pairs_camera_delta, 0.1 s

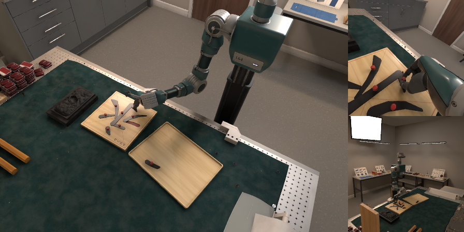R -217 -58 1267, -46 53 71, 1 -80 60, 2, tips 16 34 125, 16 57 126, 6 44 68, -10 41 60, -21 40 55. Base. Camera 1811, 7 -62 -78

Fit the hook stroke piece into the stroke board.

position x=+0 y=+1 z=+2 grip=-2 thumb thumb_x=+0 thumb_y=+3 thumb_z=-1 index index_x=+0 index_y=-2 index_z=+0 middle middle_x=+0 middle_y=+0 middle_z=+0 ring ring_x=+0 ring_y=+0 ring_z=+0 little little_x=+0 little_y=+0 little_z=+0 | base forward=+0 left=+0 turn_left=+0.0
